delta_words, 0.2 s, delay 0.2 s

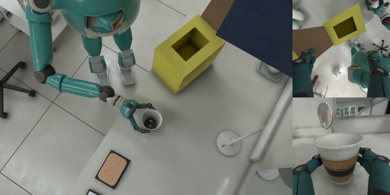R 72 1213 244, 84 10 -53, -53 0 -85, 71, tips 0 -48 145, 12 41 147, -12 39 147. L 227 792 625, 0 100 0, -97 0 -22, 126, tips 0 75 145, 12 -74 147, -12 -74 147. Camera 1277, 4 96 28, 100 -4 0

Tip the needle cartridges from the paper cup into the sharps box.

R up 5 close 18t500508500i500494500m500495500 L right 0
